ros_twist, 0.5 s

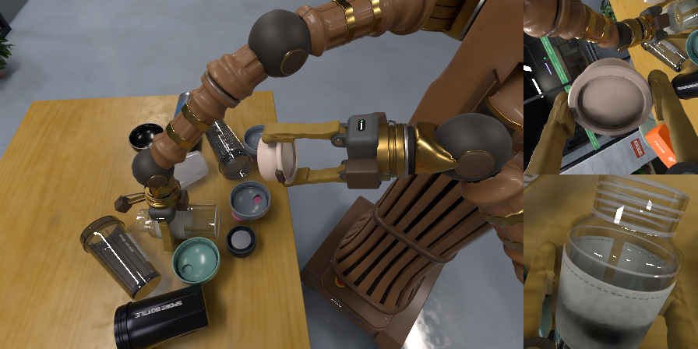R 574 -460 28, 7 0 -100, -76 -64 -5, 100. L 462 -248 349, 42 -83 -36, -13 34 -93, 74. Camera 675 -109 665, -44 -37 -82, -65 76 1

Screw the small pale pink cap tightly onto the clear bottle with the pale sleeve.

right_twist: {linear: {x: 0.001, y: 0.000, z: -0.001}, angular: {x: 0.00, y: 0.01, z: 0.00}}
right_gripper: {position: 0.055}
left_twist: {linear: {x: 0.000, y: 0.000, z: 0.000}, angular: {x: 0.00, y: 0.00, z: 0.00}}
left_gripper: {position: 0.064}
